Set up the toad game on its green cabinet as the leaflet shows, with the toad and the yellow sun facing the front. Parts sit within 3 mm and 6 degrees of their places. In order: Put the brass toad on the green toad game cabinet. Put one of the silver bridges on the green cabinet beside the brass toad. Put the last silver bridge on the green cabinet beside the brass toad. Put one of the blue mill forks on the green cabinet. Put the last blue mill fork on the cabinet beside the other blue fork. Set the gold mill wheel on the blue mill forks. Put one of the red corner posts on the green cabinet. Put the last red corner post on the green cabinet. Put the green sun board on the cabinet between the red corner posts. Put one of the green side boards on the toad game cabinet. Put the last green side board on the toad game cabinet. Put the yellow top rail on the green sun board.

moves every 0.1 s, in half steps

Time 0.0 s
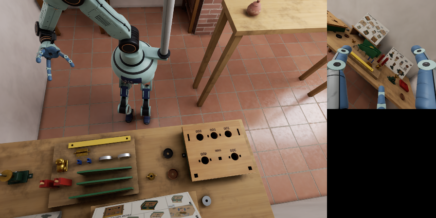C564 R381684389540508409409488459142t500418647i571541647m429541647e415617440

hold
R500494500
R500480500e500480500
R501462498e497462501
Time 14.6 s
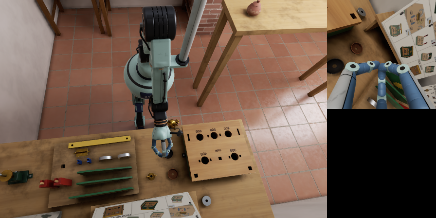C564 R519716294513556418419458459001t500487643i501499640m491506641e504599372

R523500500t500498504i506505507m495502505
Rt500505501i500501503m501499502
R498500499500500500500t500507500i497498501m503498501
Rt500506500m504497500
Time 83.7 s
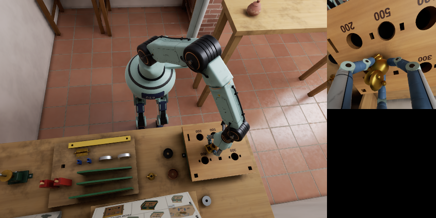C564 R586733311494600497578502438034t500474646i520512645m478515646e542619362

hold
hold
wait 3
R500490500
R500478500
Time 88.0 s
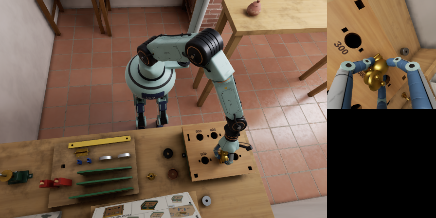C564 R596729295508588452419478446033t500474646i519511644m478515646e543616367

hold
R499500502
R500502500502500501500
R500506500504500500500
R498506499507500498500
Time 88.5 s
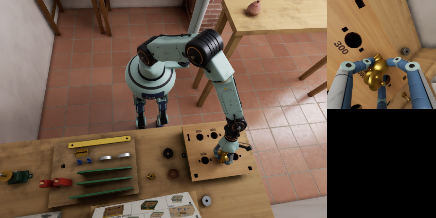C564 R596730295508588454419479446033t500474646i519511644m478515646e543616366

R498506499
R500506500503502499500
R502506501
R500508500
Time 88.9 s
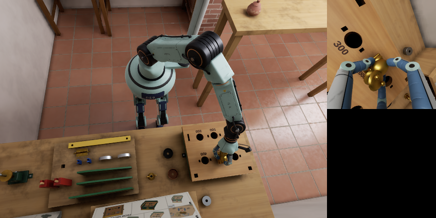C564 R596731294508589456418481446033t500474646i519511644m478515646e543617365

R499508502
R499508502
R500508500
R500508500
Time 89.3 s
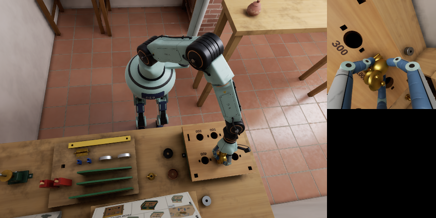C564 R596734294508589456418481446033t500474646i519511644m478515646e544618364

R500508500i486493493
R500506500
R500506500
hold
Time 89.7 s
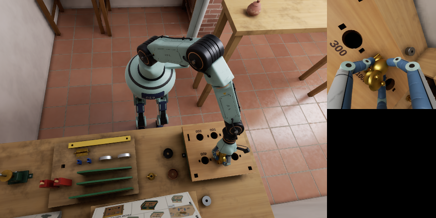C564 R596735294508589456418481446033t500474646i519511644m478515646e545619364

hold
R500502500
hold
Rt500510496i489495495m513492494
Rt500503499i496498499m505497499
Rt500499500i501500500m499500500
Rt500497500i502501500m497501500
R500504500t500495500i504502500m496502500
Rt500490500i511506501m490504500
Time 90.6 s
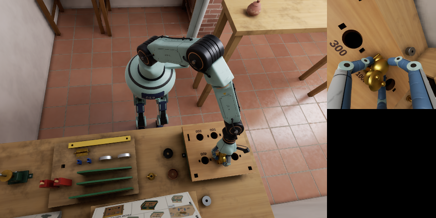C564 R596736295508589456418481446040t500470646i522513645m476516645e545619364

Ri512507501m489504500
Rt500495500i508505501m488504501
Rm490503502
Rm499500501
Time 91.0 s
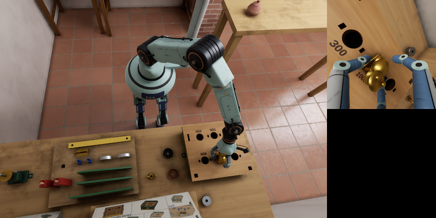C564 R596736295508589456418481446060t500463646i532518646m464520647e545620364

Rm503499500
R500498500i500500501
hold
R500496500m501499500
R499492502
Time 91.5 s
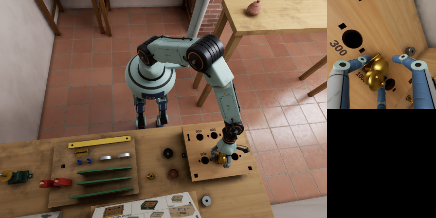C564 R596735295508589456418481446058t500463646i532518647m468519646e545619364

R499482508
R499472515
R497458520
R495450526
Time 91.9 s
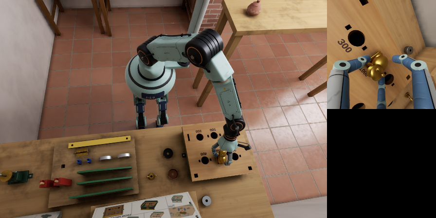C564 R595729297509589456418481446058t500463646i532518647m468518646e542615367

R495448526
R495450524
R498462518
R498476512
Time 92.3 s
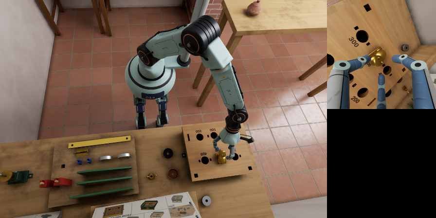C564 R594719303509589456418481446058t500463646i532518647m468518646e538608373

R500488506
hold
hold
hold
Rt500486501i496498502m504498502
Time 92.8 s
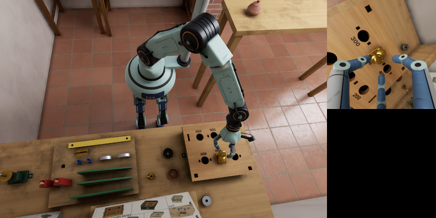C564 R594718303509589456418481446058t500463646i532518647m468518646e538607374

hold
Rt500486500
Rt500487499i496497501m504498501
Rt500490500i495497500m504498501
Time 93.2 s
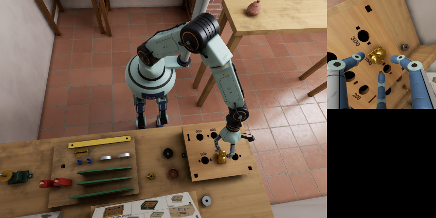C564 R594718303508589456418481446062t500449647i529516649m471517648e538607374

Ri494497500m505497501
Rt500495500i494497499m505497500
Rt500495500i494497499m506496499
Ri494496499m507496499
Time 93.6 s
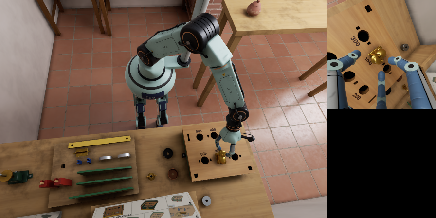C564 R594718303508589456418481446059t500438647i522513648m477513649e538607374

Rt500497501i494496499m507496499
Rt500497501i494496499m506496499
Rt500497501i494497499m507496499
R496500499t500495500m505497499
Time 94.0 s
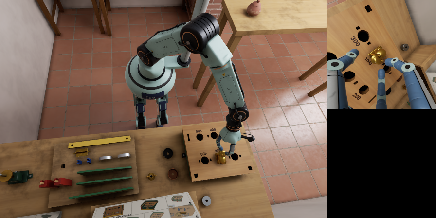C564 R594718303508589456418481446051t500434648i515508647m485509648e538607374

R479502499501500496500t500495500
R458504497503500492500t500494499m502499499
R430506498503500486500t500495499
R409508498504500484500t500495500i499499500
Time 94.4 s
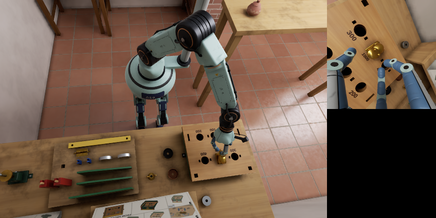C564 R585719303514589457417487446051t500427647i512507647m488507647e532604374

R399508501502502484500t500496500
R395512502500502483500t500496500
R393514501497502484500t500495499
R393516501497504486500t500494499
